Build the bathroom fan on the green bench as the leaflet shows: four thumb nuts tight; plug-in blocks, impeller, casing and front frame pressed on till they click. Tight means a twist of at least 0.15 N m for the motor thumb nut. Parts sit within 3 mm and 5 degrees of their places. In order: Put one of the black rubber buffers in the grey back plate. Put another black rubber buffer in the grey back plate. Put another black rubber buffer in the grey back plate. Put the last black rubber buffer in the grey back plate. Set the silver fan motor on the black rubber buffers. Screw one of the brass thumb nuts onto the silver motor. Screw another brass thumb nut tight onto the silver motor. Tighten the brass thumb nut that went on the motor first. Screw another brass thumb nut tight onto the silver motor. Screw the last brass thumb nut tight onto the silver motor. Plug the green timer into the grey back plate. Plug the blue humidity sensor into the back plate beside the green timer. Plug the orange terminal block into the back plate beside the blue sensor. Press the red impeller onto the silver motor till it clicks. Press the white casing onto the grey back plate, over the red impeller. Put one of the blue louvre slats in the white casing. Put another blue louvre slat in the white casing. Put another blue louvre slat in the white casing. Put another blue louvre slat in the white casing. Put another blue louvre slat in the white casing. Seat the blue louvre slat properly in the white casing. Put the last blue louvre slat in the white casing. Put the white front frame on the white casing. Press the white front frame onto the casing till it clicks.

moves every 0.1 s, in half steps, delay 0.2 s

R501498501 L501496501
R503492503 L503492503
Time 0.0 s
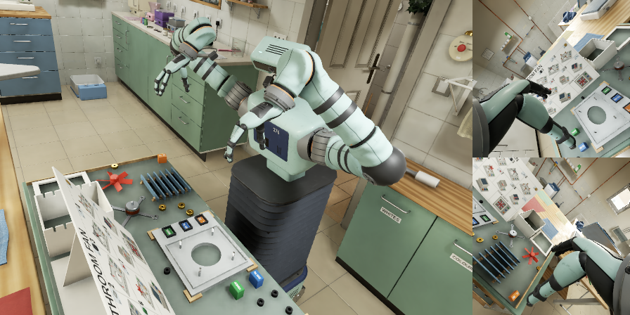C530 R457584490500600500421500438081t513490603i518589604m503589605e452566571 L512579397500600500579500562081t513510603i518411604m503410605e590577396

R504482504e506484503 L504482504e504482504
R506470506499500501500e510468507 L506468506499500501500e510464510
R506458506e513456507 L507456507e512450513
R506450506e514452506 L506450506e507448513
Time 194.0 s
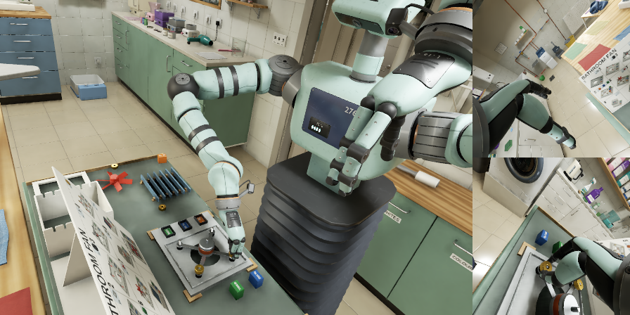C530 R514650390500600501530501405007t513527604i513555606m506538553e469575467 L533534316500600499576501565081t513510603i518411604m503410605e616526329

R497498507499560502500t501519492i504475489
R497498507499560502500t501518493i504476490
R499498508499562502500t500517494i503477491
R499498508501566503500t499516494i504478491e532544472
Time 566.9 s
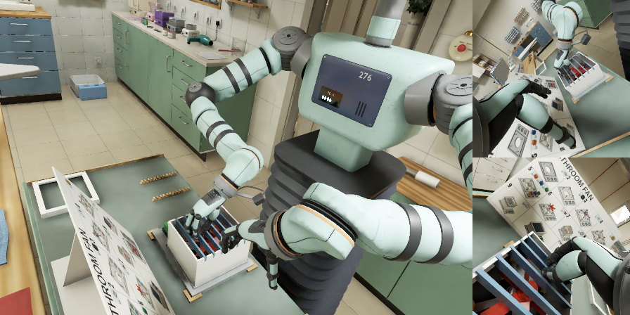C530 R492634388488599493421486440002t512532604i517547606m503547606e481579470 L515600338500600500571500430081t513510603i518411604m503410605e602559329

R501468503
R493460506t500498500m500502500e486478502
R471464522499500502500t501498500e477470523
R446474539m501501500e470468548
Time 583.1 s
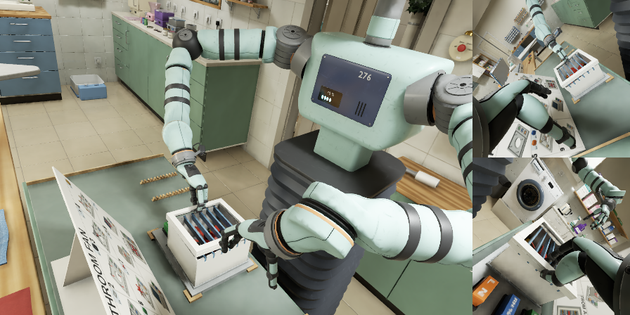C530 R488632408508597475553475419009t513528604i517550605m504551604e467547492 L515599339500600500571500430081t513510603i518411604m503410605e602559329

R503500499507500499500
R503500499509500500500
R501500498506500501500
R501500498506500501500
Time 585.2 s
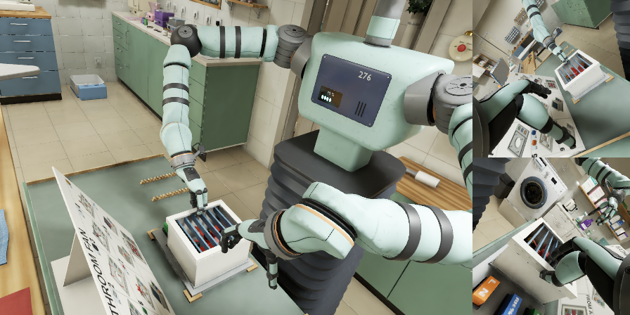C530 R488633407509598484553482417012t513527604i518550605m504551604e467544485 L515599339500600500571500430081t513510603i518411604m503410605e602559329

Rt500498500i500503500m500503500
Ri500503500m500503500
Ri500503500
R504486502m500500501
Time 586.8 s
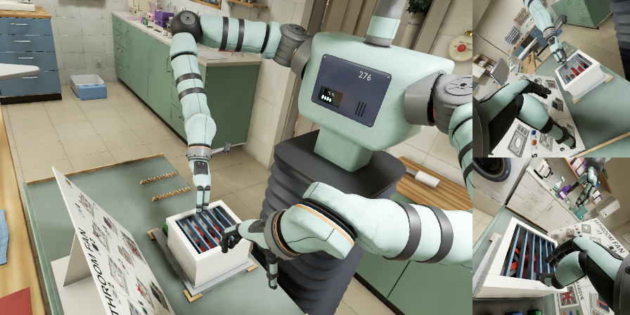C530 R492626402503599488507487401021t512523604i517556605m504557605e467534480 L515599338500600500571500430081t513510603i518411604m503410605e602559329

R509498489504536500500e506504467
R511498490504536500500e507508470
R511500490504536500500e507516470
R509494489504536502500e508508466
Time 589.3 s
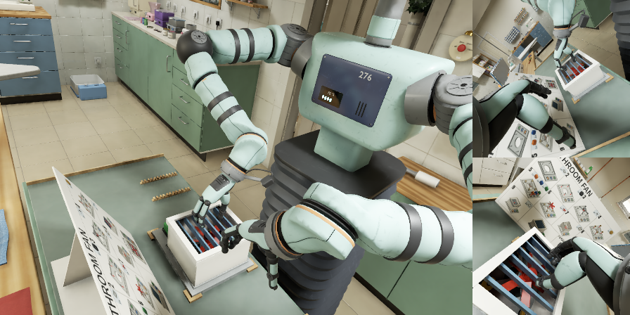C530 R498627393500600500419500442051t512508606i518574605m503568606e476541453 L515600338500600500571500430081t513510603i518411604m503410605e602559329

Rt501483488m500518491
Rm500508495
hold
R501498503
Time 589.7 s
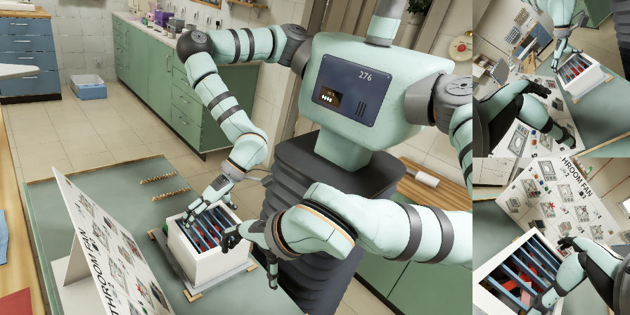C530 R498627393500600500419500442081t512470591i518609590m503607593e476541453 L515600338500600500571500430081t513510603i518411604m503410605e602559329

R499508502
R499518502
R501522503
R501520503
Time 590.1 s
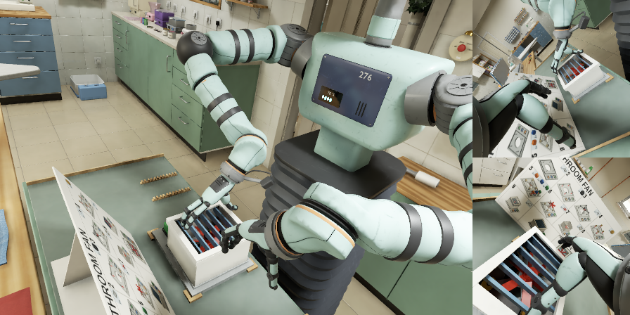C530 R498628393500600500419500442081t512469589i518610590m503610591e476542453 L515599338500600500571500430081t513510603i518411604m503410605e602559329

R501516503
R501512503
R499508502
R501506503
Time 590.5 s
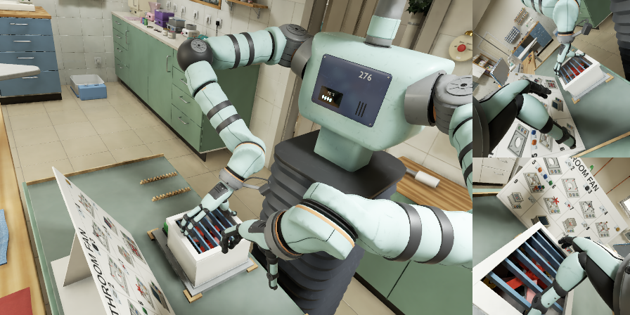C530 R498633393500600500419500442081t512469589i518610590m503610591e477546453 L515600338500600500571500430081t513510603i518411604m503410605e602559329

R501506503
R501506503
R501508503
R499510502t501500500
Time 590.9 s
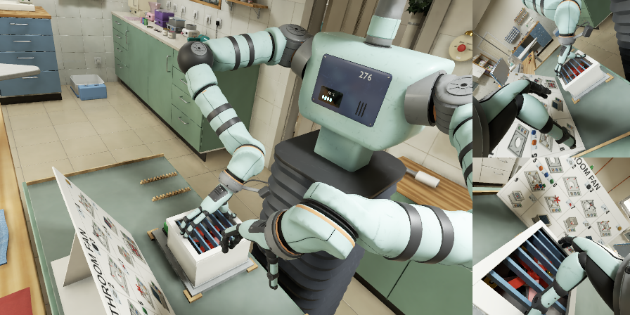C530 R498634393500600499419499442081t512469589i518610590m503611591e477548453 L515599338500600500571500430081t513510603i518411604m503410605e602559329

Rm501499501
hold
hold
R499484502m501498502
R500456504e495464502
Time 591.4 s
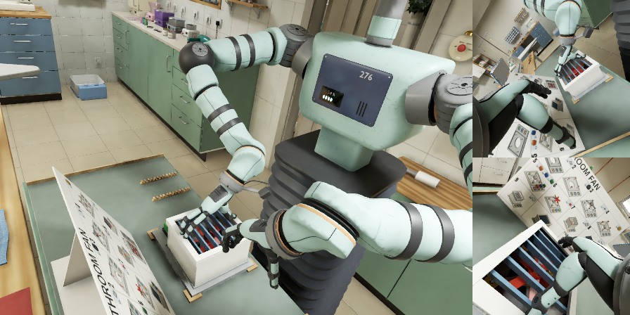C530 R498635393499600499419499442081t513468589i518610590m503612589e477548452 L515599339500600500571500430081t513510603i518411604m503410605e602559329

R496430514m500499501e488442512
R492418529m500501500e480430531
R482428556
R472442579
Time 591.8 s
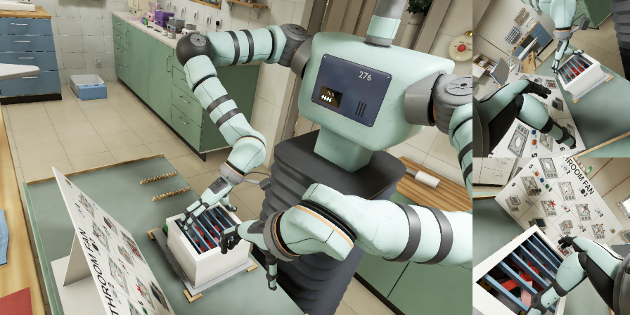C530 R497627394500600499419499442081t513469589i518610590m504610591e475541454 L515600338500600500571500430081t513510603i518411604m503410605e602559329

R463454593
R460462596
R461466594e486460607
R465468590
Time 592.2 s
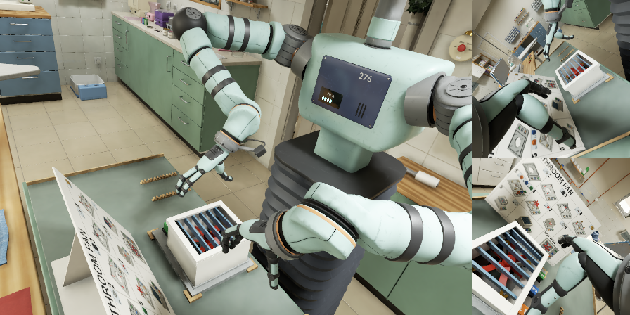C530 R492614409500600499419499442081t513469589i518610590m504611591e469530470 L515599338500600500571500430081t513510603i518411604m503410605e602559329

R473470577
R479478563
R486484542
R491488525
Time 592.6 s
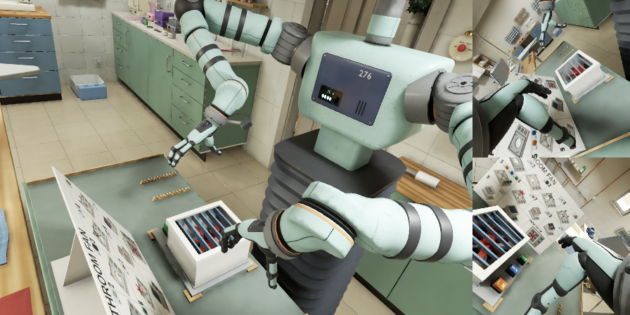C530 R484608426500600499419499442081t513469589i518610590m504611591e468523494 L515599339500600500571500430081t513510603i518411604m503410605e602558329

hold
R499496502
hold
hold
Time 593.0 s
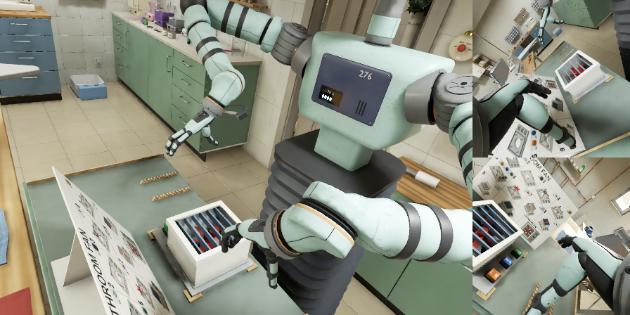C530 R481605434500600499419500442081t513469589i518610590m504611591e470521502 L515599339500600500571500430081t513510603i518411604m503410605e602558329

hold
hold
hold
hold
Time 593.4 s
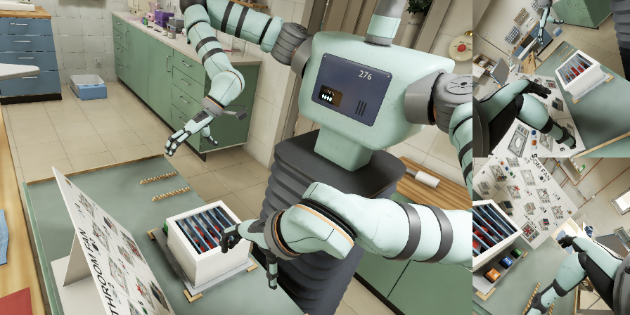C530 R481605434500600500419500442081t513469589i518610590m504611591e470521502 L515599339500600500571500430081t513510603i518411604m503410605e602558329

R502498501
hold
hold
hold
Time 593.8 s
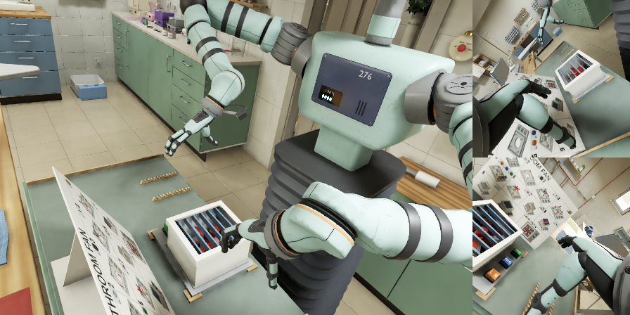C530 R481605434500600500419500442081t513469589i518610590m504611591e470521502 L515599339500600500571500430081t513510603i518411604m503410605e602558329

done
